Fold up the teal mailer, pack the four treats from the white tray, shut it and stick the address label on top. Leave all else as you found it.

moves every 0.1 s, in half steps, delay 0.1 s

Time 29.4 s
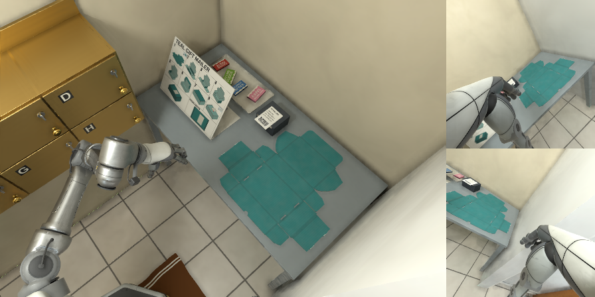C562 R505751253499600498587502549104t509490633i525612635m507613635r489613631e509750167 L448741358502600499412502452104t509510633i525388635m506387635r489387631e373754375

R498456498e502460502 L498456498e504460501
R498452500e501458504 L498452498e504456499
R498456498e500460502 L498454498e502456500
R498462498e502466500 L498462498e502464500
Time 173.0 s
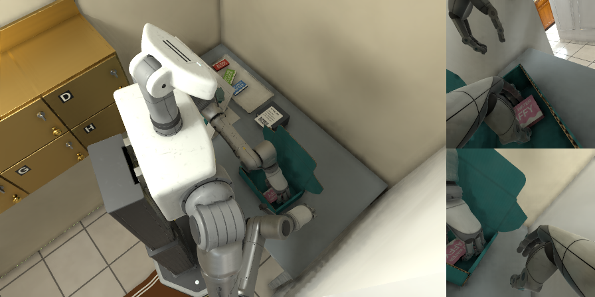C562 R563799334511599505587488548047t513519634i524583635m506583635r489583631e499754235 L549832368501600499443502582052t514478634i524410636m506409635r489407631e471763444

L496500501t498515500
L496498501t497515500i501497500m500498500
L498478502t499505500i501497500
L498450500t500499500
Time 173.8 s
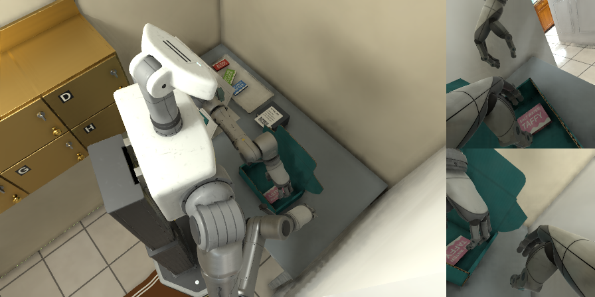C562 R563799334511599505587488548047t513519634i524583635m506583635r489583631e499754235 L548811370501600498447502584067t512491634i525407635m506407635r489407631e473758453

L464410541497528504500
L454424554495534505500
L451434566495536505500
L449442576495536505500
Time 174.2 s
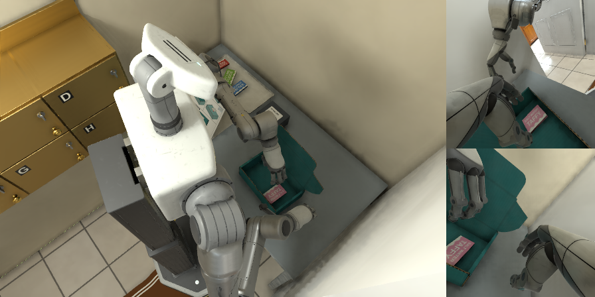C562 R563799335511599505587488548047t513519634i524583635m506583635r489583631e499754235 L539794381499600496468503595067t512491634i525407636m506407635r489407631e476741472

L450452586495534507500
L455460593495528507500
L460468598497522508500
L466476602499516506500
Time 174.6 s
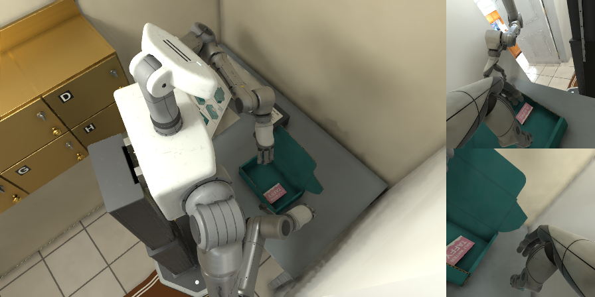C562 R563799335511599505587488548047t513519634i524583635m506583635r489583631e499754235 L529785400495600494489505599067t512491634i525408636m506407635r489407631e470720488

L469484605499512506500
L471488607
L477492608499502504500
L479496610499498504500
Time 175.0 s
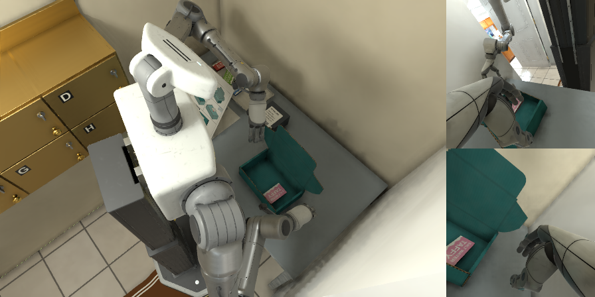C562 R563799335511599505587488548047t513519634i524583635m506583635r489583631e499754235 L523783423493600494494506600067t512491634i525408636m506407635r489407631e459705497

L481500608500494502500
L481504608502490500500
L483508609502486500500
L487510607502482500500
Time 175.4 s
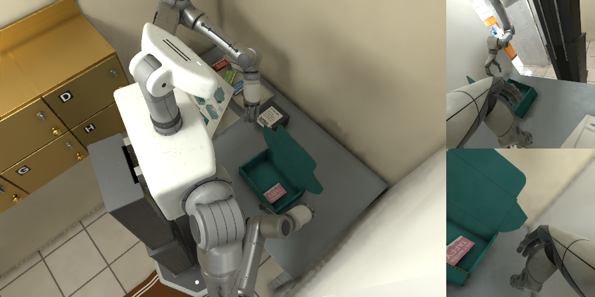C562 R563799335511599505587488548047t513519634i524583635m506583635r489583631e499754235 L519784447493599493487506599067t512491634i525408636m506407635r489407631e447696499

L489514608502480498500
L490518606504478499500
L492520606504474499500
L494522606504472499500e482494500
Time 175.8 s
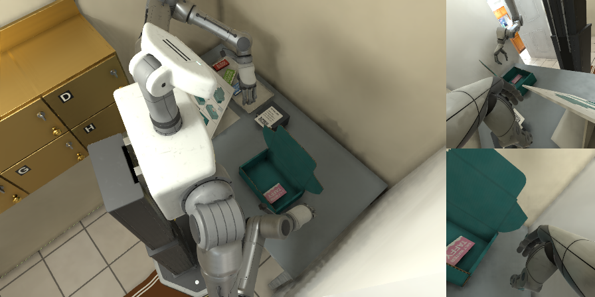C562 R563799335511599505587488548047t513519634i524583635m506583635r489583631e499754235 L517788471495600493470505595067t512491634i525408636m506407635r489407631e439693499

L496526604506470497500e486502498
L498532601506468497500e490512497
L497540596505468497500e499522496
L497548594505470497500e507530495
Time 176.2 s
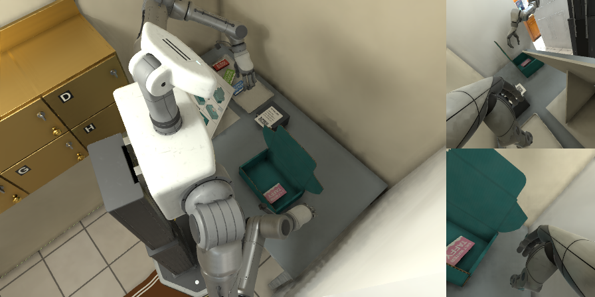C562 R563799335511599505587488548047t513519634i524583635m506583635r489583631e499754235 L517795495499600495448504586067t512491634i525408636m506407635r489407631e437696499

L499562583506472499500
L499576568506476499500
L500580546504484499500
L499576524504492499500
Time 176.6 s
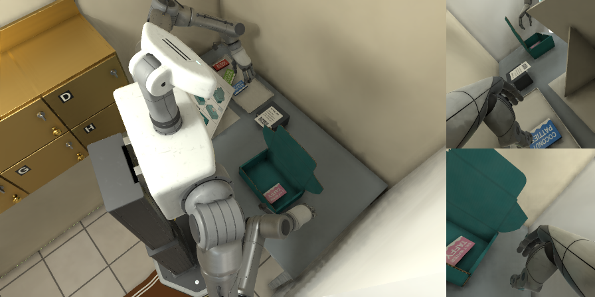C562 R563799335511599505587488548047t513519634i524583635m506583635r489583631e499754235 L516811511500600496434503575067t512491634i525408636m506407635r489407631e442708496

L499552506504496501500
hold
L501500496
hold
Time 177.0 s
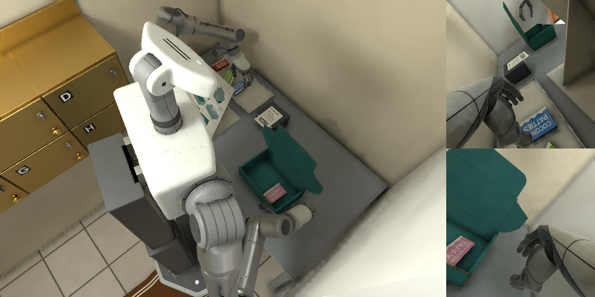C562 R563799335511599505587488548047t513519634i524583635m506583635r489583631e499754235 L516818512500600498433502574067t512491634i525408636m506407635r489407631e444713494

L501498496t500501500i500499500m500499500r500499500
L501516496
L498540498e524530489
L498550500e530538484
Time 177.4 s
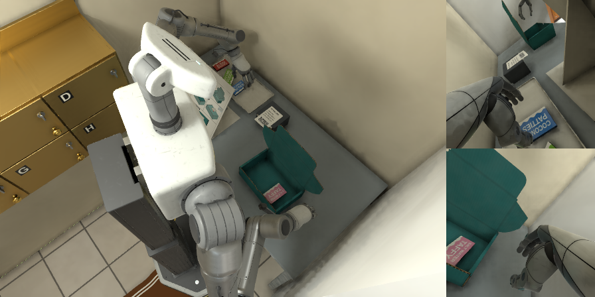C562 R563799335511599505587488548047t513519634i524583635m506583635r489583631e499754235 L516822512500600498433502574069t512491634i525407636m506407635r489406631e446716493

L500544500e529536482
L498536500e525532483
L498530498e522528485
L499518496e515518492
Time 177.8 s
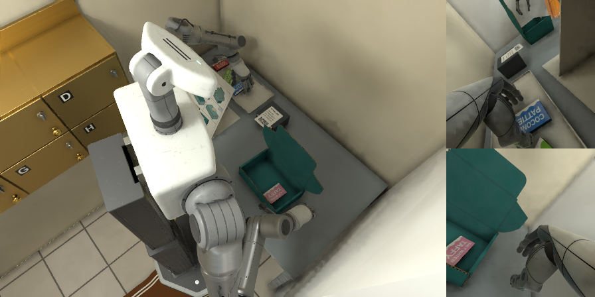C562 R563799335511599505587488548047t513519634i524583635m506583635r489583631e499754235 L516831513500600497433502574069t512491634i525407636m506407635r489406631e451723489

hold
hold
L498498498
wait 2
Lt500498500i500502500m500502500r500502500
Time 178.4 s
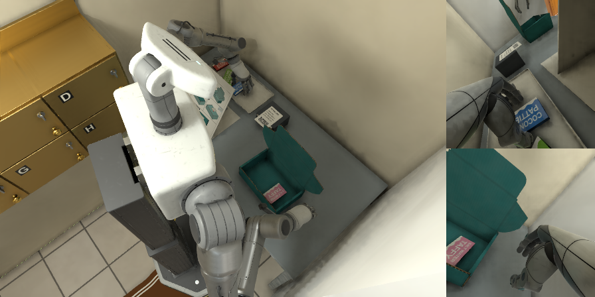C562 R563799335511599505587488548047t513519634i524583635m506583635r489583631e499754235 L516832513500600498433502574068t512491634i525407636m506407635r489407631e452724489

Lt501495500i500504500m500505500r500505500
Li500504500
Lt501495500i500505500m500505500r500505500
Lt501496500i500505500m500505500r500505500
Lt501496500i500505500m500505500r500505500
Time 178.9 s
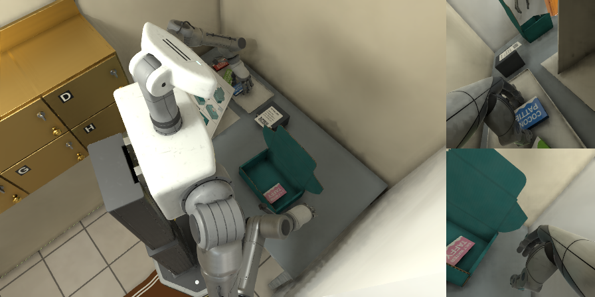C562 R563799335511599505587488548047t513519634i524583635m506583635r489583631e499754235 L516832513500600498433502574056t513485634i525413636m506413635r489413631e452724489

Lt501496500i500505500m500505500r500505500
Lt501496500i500505500m500505500r500505500
Lt501496500i500506500m500505500r500505500
Lt500501500i500506500m501500500r500501500
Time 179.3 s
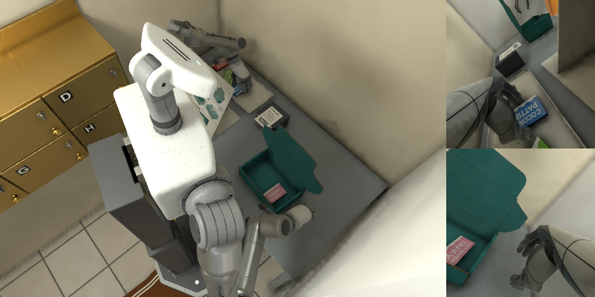C562 R563799335511599505587488548047t513519634i524583635m506583635r489583631e499754235 L516832513500600498433502574048t513483634i525419636m506419635r489419632e452724489

Lt500499500i500501500m500501500r500501500
Lt501493499i499503499m500502499
Lt501486498i499505499m500504499r500502499
Lt501484498i499508499m500504499r500503499
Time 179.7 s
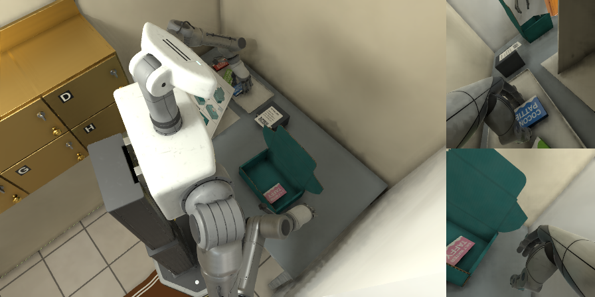C562 R563799335511599505587488548047t513519634i524583635m506583635r489583631e499754235 L516832513500600498433502574046t513482634i525420635m506419635r489419631e452724489

Lt501485498
L500490498t501485498i499509498m500505499r500502500
L498466498t501485498
L498438498t501485498
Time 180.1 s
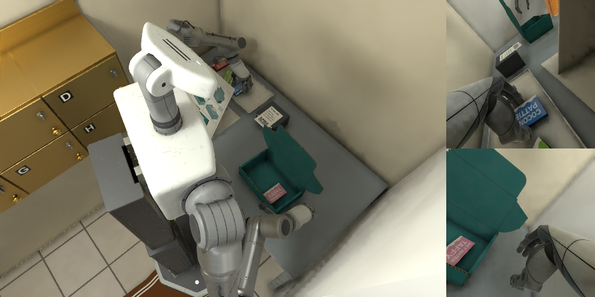C562 R563799335511599505587488548047t513519634i524583635m506583635r489583631e499754235 L516829513500600498433501574045t513482634i525420635m507420635r489420631e450722491

L499414494498502500500t501485498
L504400484498504500500t501484498i500508499e464428527
L508400471498506500500t501484498e472424526
L512406457496508499500t501484498e479432519
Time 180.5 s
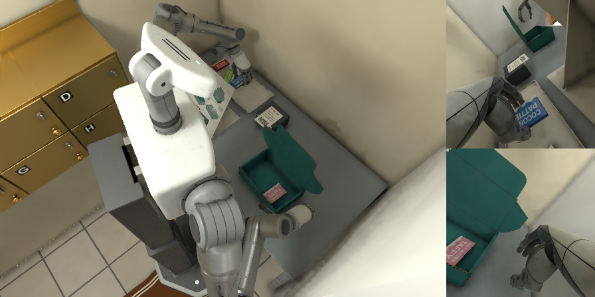C562 R562799335511599505587488548047t513519634i524583635m506583635r489583631e499754235 L517810510500600498435502576045t513482634i525420635m507420635r489420631e441706497

L516416440496512501500t501485498
L520424428495516503500t501485497
L519434418494518503500t501485497
L520440412494518503500t501485497
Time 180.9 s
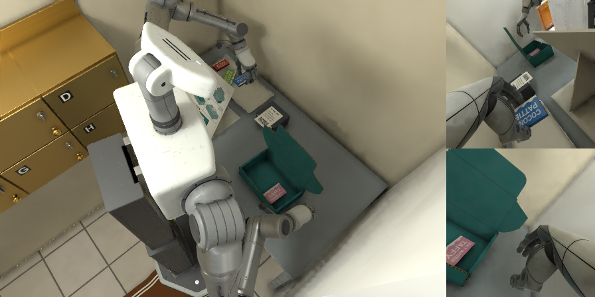C562 R563799335511599505587488548047t513519634i524583635m506583635r489583631e499754235 L521793495498600495444503583045t513482634i525420635m507420635r489419631e439695499

L519446408494518503500t501485498
L519450406494520503500t501485498e518480504
L517452403494520503500t501485498
L513456403494518503500t501485498
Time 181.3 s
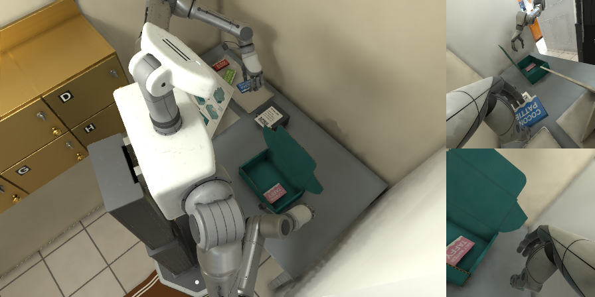C562 R563799335511599505587488548047t513519634i524583635m506583635r489583631e499754235 L525782474495600492456505590045t513482634i525420635m507420635r489420631e442691500

L509458402494518503500t501485498
L506462400494518503500t501485498
L502468397494518503500t501485498e536506499
L500472395493518505500t501485498e543510498
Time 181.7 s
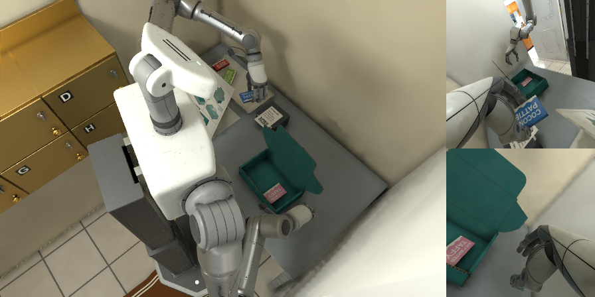C562 R563799335511599505587488548047t513519634i524583635m506583635r489583631e499754235 L527775452491599490469507595045t513482634i525420635m507420635r489420631e448691500

L500478395495516505500t501485498e545516496
L498488395495514503500t501485498e545522494
L496502395496510501500t501485498
L496514397496508501500t501485497
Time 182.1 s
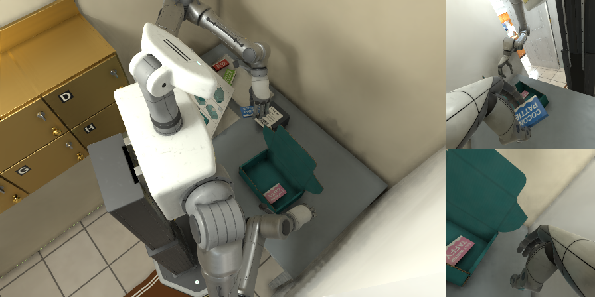C562 R563799335511599505587488548047t513519634i524583635m506583635r489583631e499754235 L527773429487598488479509597045t513482634i525420635m507420635r489420631e457696499

L498526399496504499500t501485497
L501536401498498498500t501485498
L507544406501490496500t501485498
L514552413503482492500t501485498
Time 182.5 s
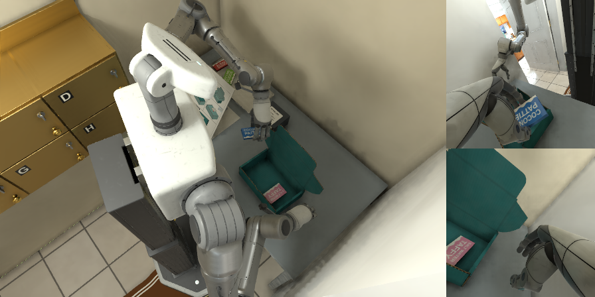C562 R563799335511599505587488548047t513519634i524583635m506583635r489583631e499754235 L528780408487598487478509597045t513482634i525420635m507420635r489420631e467709494

L519558420507474491500t501485498
L524560427510470489500t501485498
L527566439510466489500t501485498
L529574451510466489500t501485498
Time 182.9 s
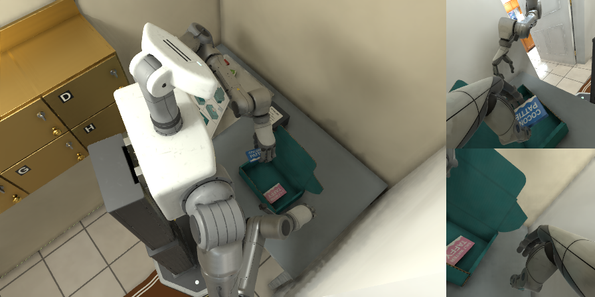C562 R563799335511599505587488548047t513519634i524583635m506583635r489583631e499754235 L534794392494600492458505591045t513482634i525420635m507420635r489420631e468732482

L525584463509472491500t501485498
L518594474509478493500t501485497
L508600487507486495500t501485497
L503598494t501485498
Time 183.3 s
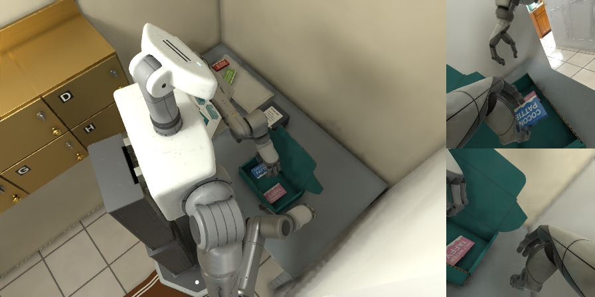C562 R563799334511599505587488548047t513519634i524583635m506583635r489583631e499754235 L538814386499600497444502583045t513482634i525420636m507420635r489420631e463750467

L498582500503498496500t501485498
L495564503t500485498
L495550503t501485498
L497538504t501485498
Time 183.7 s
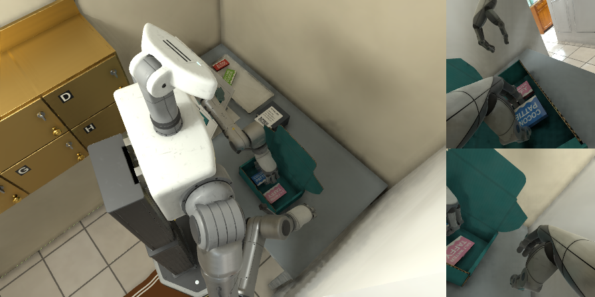C562 R563799335511599505587488548047t513519634i524583635m506583635r489583631e499754235 L538829386500600498443502582045t513482634i525420635m507420635r489420631e461755462

L500518502t501485498
L498504502t501485497
Lt501485497
Lt501485498
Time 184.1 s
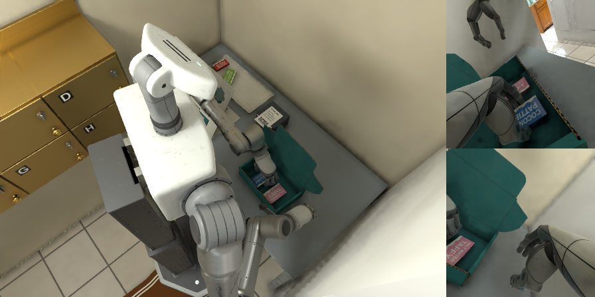C562 R563799335511599505587488548047t513519634i524583635m506583635r489583631e499754235 L538831386500600498443502582045t513482634i525420636m507420635r489420631e461755461

Lt500485498r500503499
Lt500485498
L498500502t501484498
Lt501484497r500502500
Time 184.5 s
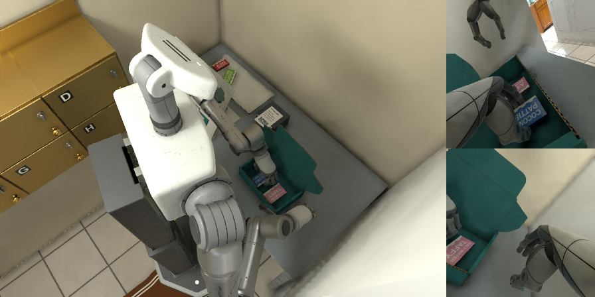C562 R563799335511599505587488548047t513519634i524583635m506583635r489583631e499754235 L538831386500600498443502582045t513482634i525421635m507420635r489420631e461755461

Lt501484497
Lt501484497
Lt500485498
Lt500486498i499507499
Lt500494500i499503500m500502500r500501500
Lt500500499i500499500m500499500r500499500
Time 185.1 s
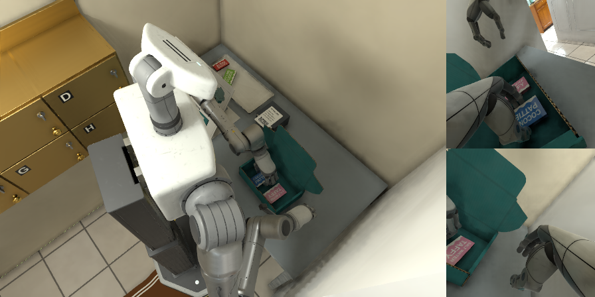C562 R563799335511599505587488548047t513519634i524583635m506583635r489583631e499754235 L538831386500600498443502582046t513482634i525420636m507420635r489420631e461755461

Lt500501500
Lm500499500r500499500
Li500499500m500499500r500499500
Lt500501500i500498500m500498500r500498500
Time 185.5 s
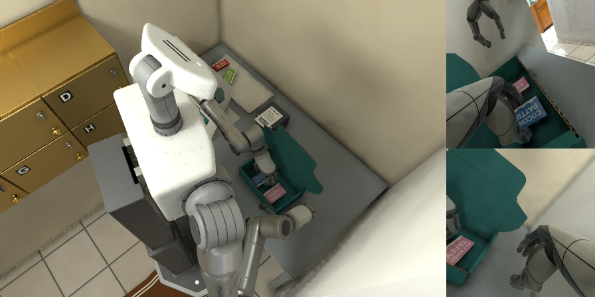C562 R563799335511599505587488548047t513519634i524583635m506583635r489583631e499754235 L538831386500600498443502582049t513484634i525419636m507418635r489418631e461755461

Lt499505500i500494500m500494500r500493500
Lt499508500i500490500m500491500r500490500
Lt499509500i500489500m500489500r500489500
Lt499505500
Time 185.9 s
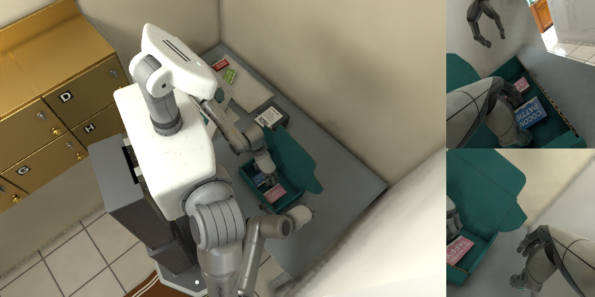C562 R563799335511599505587488548047t513519634i524583635m506583635r489583631e499754235 L538831386500600498443502582066t512491634i525409636m507409635r489408632e461755461

hold
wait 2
L498496500
L498476502
L498448502
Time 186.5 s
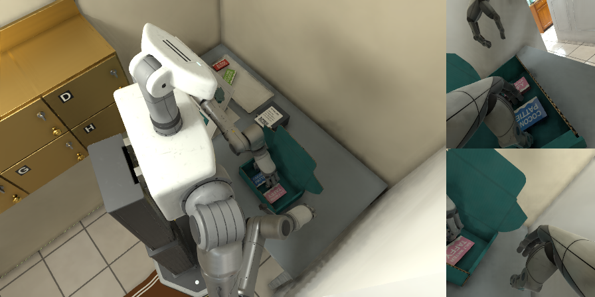C562 R563799335511599505587488548047t513519634i524583635m506583635r489583631e499754235 L538831386500600498443502582072t511493634i525406636m507405635r489405631e461755462

L498422502
L497404508498502500500
L487400522496508501500
L476406541494516503500
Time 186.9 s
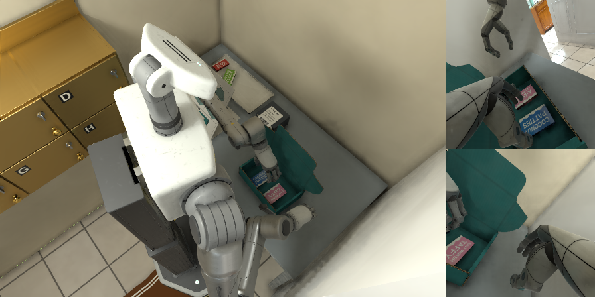C562 R563799335511599505587488548047t513519634i524583635m506583635r489583631e499754235 L538813388501600497444503583072t511493634i525405636m507405635r489405631e462747470

L467418562490522503500
L461432579487526504500
L459444589489526507500
L461448594491524507500
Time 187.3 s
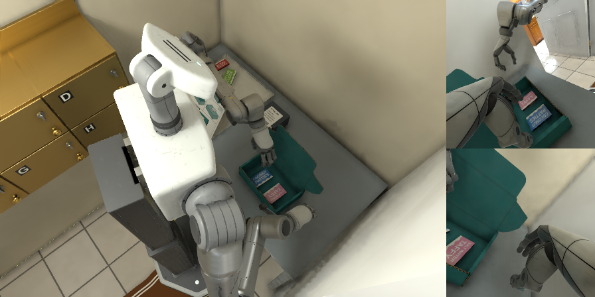C562 R563799335511599505587488548047t513519634i524583635m506583635r489583631e499754235 L530796402498600490459508591072t511493634i525405636m507405635r489405631e461722489

L465448596491518505500
L471448595493510505500e471394538
L477448596495504505500e462412527
L481448596497500506500
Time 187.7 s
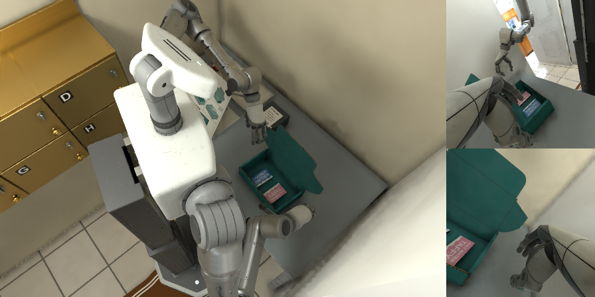C562 R563799335511599505587488548047t513519634i524583635m506583635r489583631e499754235 L523785422495599485469512594072t511493634i525405636m507405635r489405631e453698499

L484454601499494504500
L486462601502488502500
L486472605504484503500
L484482605504482503500
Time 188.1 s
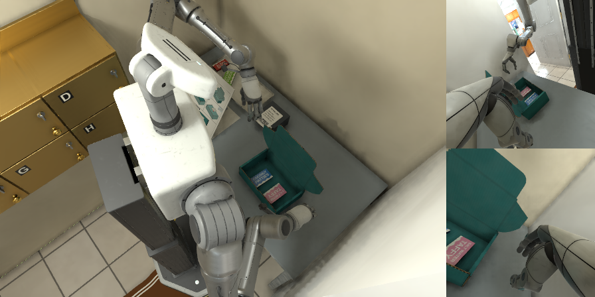C562 R563799335511599505587488548047t513519634i524583635m506583635r489583631e499754235 L520776444495599485463512592072t511493634i525405636m507405635r489405631e442685501

L483494607504478501500
L481504606506474501500
L482514604506472501500e470478498
L480522604506472501500e478484499
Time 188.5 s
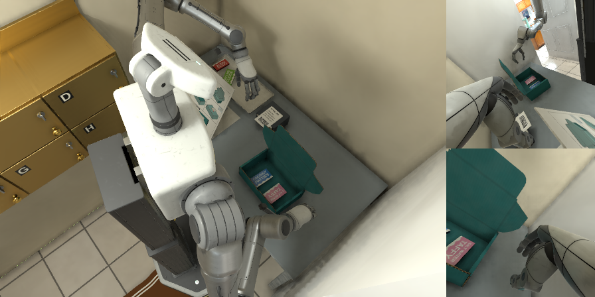C562 R563799335511599505587488548047t513519634i524583635m506583635r489583631e499754235 L516776468497599487447509584072t511493634i525405636m507405635r489405631e433679500

L480528600506470499500
L480532598506470499500
L478536598508470501500
L477538596508470501500
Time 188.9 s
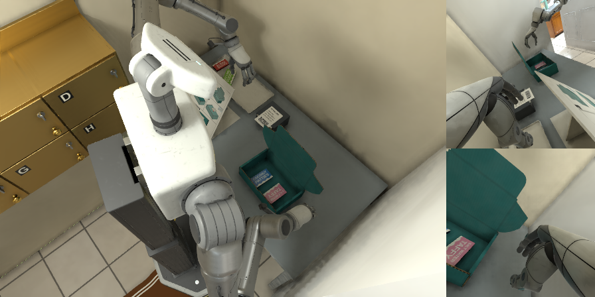C562 R563799335511599505587488548047t513519634i524583635m506583635r489583631e499754235 L512783491499599490429507571072t511493634i525405636m507405635r489405631e429680499

L475542593506470499500
L475546591506468499500e498528498
L476552588508470501500e506530499
L478558584508472501500e510542497
